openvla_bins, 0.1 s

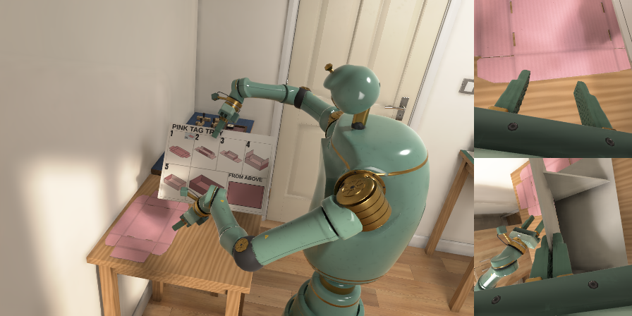R -84 -90 1416, -50 87 0, 10 6 99, 3. L -202 234 1328, -63 48 61, 47 -39 79, 60. Base. Camera 910, 9 -88 -46

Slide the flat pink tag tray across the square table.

128 128 128 128 128 128 0 127 127 130 127 128 129 140 128 128 128
